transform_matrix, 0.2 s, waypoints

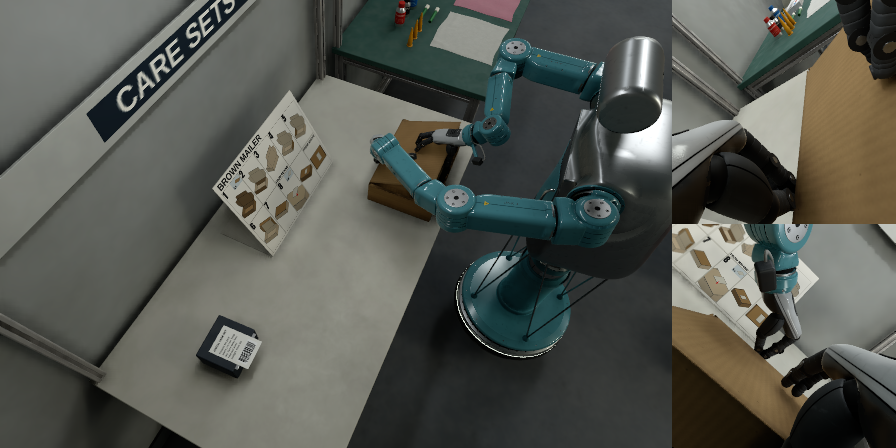R 498 8 130, 23 0 -97, 97 -1 23, 90, tips 15 -6 124, 21 99 126, 4 99 125. L 662 56 74, 3 -5 -100, -55 83 -6, 0, tips 13 -45 123, 21 -48 125, 9 -52 126. Base. Camera 378 986 1228, 22 -48 -85, -90 -43 0
right matrix: 0.013 0.973 0.232 0.498 1.000 -0.014 0.002 0.008 0.005 0.232 -0.973 0.130; gripper: 0.090; thumb: 0.015 -0.006 0.124; index: 0.021 0.099 0.126; middle: 0.004 0.099 0.125
left matrix: -0.832 -0.554 0.034 0.662 -0.555 0.830 -0.047 0.056 -0.003 -0.058 -0.998 0.074; gripper: 0.000; thumb: 0.013 -0.045 0.123; index: 0.021 -0.048 0.125; middle: 0.009 -0.052 0.126
base: 0.000 0.000 0.000

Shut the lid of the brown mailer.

right matrix: 0.016 0.971 0.238 0.500 1.000 -0.017 0.002 0.008 0.006 0.238 -0.971 0.130; gripper: 0.074; thumb: 0.018 0.003 0.126; index: 0.021 0.098 0.125
left matrix: -0.832 -0.554 0.033 0.661 -0.555 0.830 -0.047 0.055 -0.002 -0.057 -0.998 0.074; gripper: 0.001; thumb: 0.019 -0.072 0.108; index: 0.018 -0.028 0.115; middle: 0.005 -0.040 0.119
